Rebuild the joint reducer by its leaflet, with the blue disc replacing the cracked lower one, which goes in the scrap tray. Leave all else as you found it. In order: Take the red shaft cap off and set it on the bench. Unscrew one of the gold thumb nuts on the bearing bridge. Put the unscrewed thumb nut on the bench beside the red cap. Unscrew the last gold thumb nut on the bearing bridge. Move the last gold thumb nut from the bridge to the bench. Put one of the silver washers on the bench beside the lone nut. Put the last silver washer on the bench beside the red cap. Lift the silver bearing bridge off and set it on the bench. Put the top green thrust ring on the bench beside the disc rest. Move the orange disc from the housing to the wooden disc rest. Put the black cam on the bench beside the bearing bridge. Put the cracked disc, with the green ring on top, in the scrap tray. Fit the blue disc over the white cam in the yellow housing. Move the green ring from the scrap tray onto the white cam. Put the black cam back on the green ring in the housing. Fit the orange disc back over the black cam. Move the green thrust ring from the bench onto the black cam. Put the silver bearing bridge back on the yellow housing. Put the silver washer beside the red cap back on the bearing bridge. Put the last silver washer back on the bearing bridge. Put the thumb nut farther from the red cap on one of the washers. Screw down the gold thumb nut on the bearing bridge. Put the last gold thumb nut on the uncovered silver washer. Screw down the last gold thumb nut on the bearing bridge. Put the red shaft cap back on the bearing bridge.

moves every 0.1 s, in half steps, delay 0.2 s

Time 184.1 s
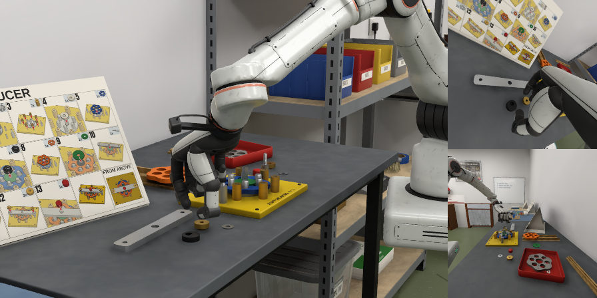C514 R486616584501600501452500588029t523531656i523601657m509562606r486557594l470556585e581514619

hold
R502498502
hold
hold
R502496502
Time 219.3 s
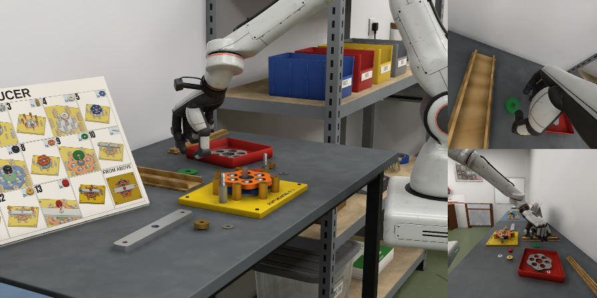C514 R479617701500600500449500586032t523530658i522604660m509562605r486557593l470555585e589501661

R496536494
R498530496
R502520500
R502508500
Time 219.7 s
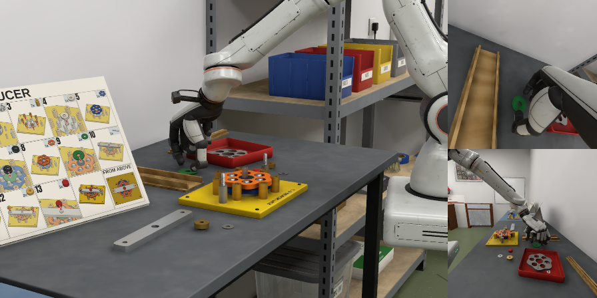C514 R478625700500600500449500586032t523530658i522604660m509562605r486557593l470555585e584503661

hold
hold
R504506500t501504497i501497497
R504508500t501506497i501495497
Ri501495498
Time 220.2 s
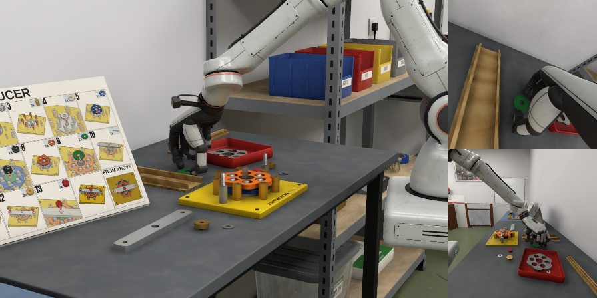C514 R477627700499600500449500586031t523530658i522603660m509562605r486557593l470555585e583503661

R502502502t500502499i500496500
Rt499497501i500499500
R502502500t499499501i500498499m500500499l500500499
Rt500501501i501497499m500500496r500501497l500501497
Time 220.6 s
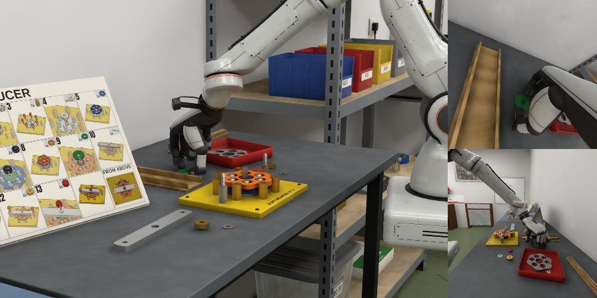C514 R478628700499600500449500586024t523534655i524598656m509562605r486557593l470555585e583504662

Rt501503499i501494499m500500495r500500496l501500496
Rt501504498m500500495r500500496l501501496
Rm500500496r500501496
Rl500501498
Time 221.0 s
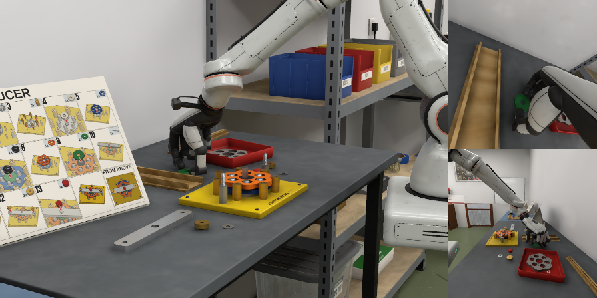C514 R477628700500600500449500586024t523534656i524597656m509562602r486557591l470556582e583504662

R504500500t501506498m500501497r499501497l500501498
R504498500i501494499m500501497r499501497l500501497
R502496500t501507498m500501496r499501497l500501497
R502490500i501493498m500500496r500501497l500501497
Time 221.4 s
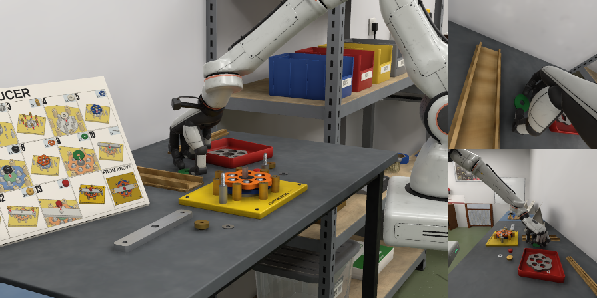C514 R477628700499600500449500586025t523533655i524597656m509562597r486558587l470557578e583504662

R504472498t501509497i501491497m500501497r500501497
R507452491m500501497r500501497l500501498
R520442472
R535442451m500500498r500502498l501500498
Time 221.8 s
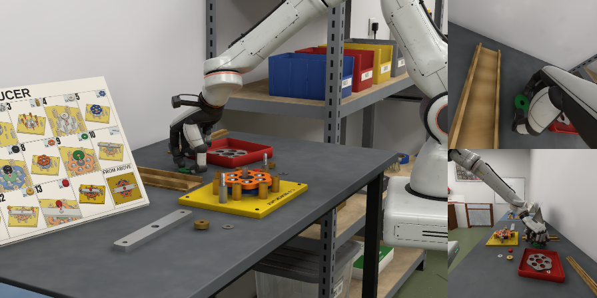C514 R478626700500600500449500586025t523533655i524596657m509563592r486559583l469559575e584503661

R547446432
R554456422
R558464416
R560470413
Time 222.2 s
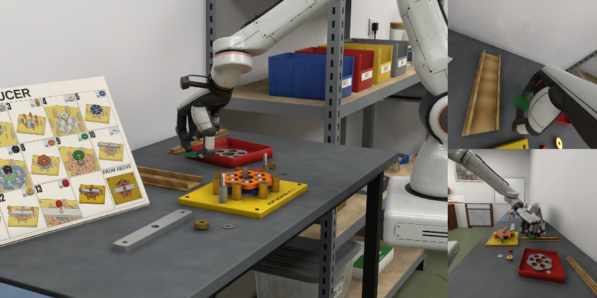C514 R484613690499600501449499586026t524533655i524596657m509564590r486561580l469559572e596498657

R560476413
R560482411
R558486414
R556488418
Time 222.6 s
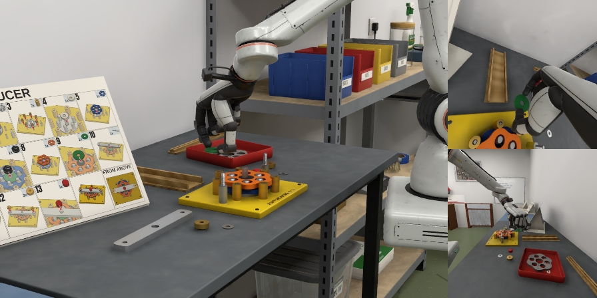C514 R496607671498600501449498586026t524533655i524596657m509564589r486561580l469559572e610494654

R549492430
R538500445
R522518468
R509530487
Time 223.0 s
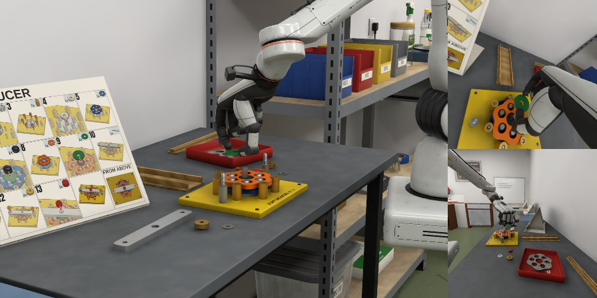C514 R508604653498600501449498586026t524533655i524596657m509564589r486561580l469559572e618493653

R502524498
hold
hold
R502498502
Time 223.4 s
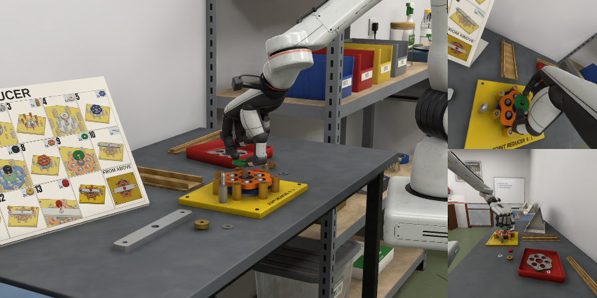C514 R511609649499600500449499586026t524533655i524596657m509564589r486561580l469559572e617493653

hold
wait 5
Rt500509498i502490496r499500499
hold
R500500502
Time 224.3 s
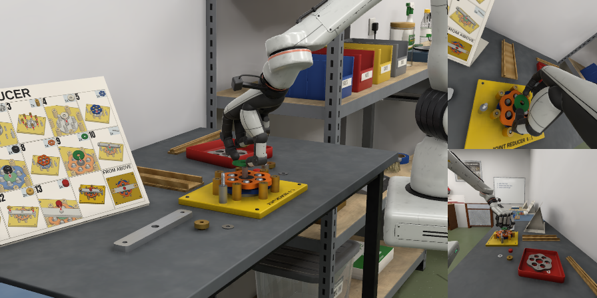C514 R511609649500600500449500586026t524533655i524596657m509564589r486561580l469559572e617493653

hold
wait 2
R502500502
R504502502
R504504504
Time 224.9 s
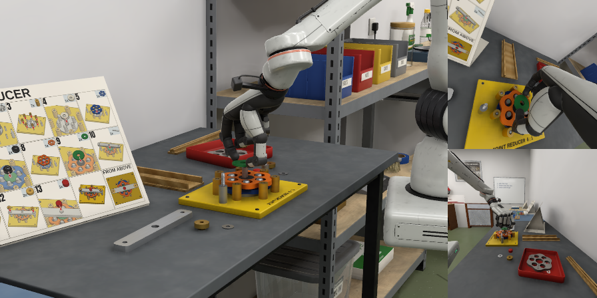C514 R510609649500600500449500586026t523533656i524596657m509564589r485561579l469559572e617493653

R504504504
R504504502
R504506502
R502508502
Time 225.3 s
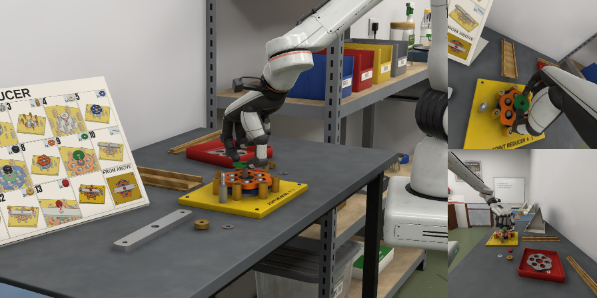C514 R511610649500600500449500586026t523533656i524596657m509564589r485561579l469559572e617493653

R500510502
R500510502
R500508502
R502508502
